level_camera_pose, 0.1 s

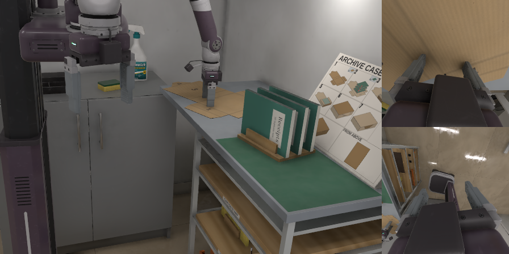R -150 261 749, 0 100 0, -78 0 -63, 94. L 97 538 1621, 0 100 0, 14 0 -99, 94. Base. Camera 552, 2 38 93, 100 -5 0
R463565437500600500422500437094 L524634655500600500514500401094 B500500500

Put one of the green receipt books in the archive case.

L518635654500600500510500401094
